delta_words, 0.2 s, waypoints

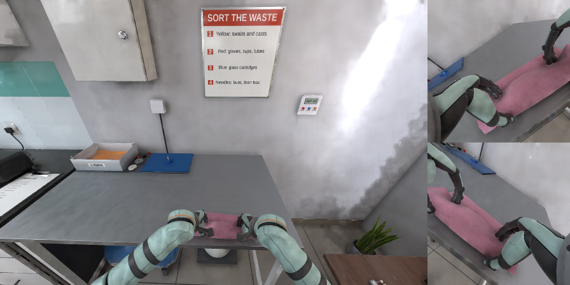R 103 578 310, -26 97 -3, 1 4 100, 45, tips 12 11 104, 18 68 105, 3 67 105. L -37 579 325, 25 97 -4, -1 -4 -100, 44, tips 12 -11 105, 18 -68 106, 3 -68 105. Base. Head 1 27. Camera 599, 0 50 87, 100 0 0

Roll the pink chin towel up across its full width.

R up 4 tipaway 11 open 1t500500500i500500500m501501500 L up 4 near 4 tipaway 11 open 1t500500500i500500500 B500499500 E501500
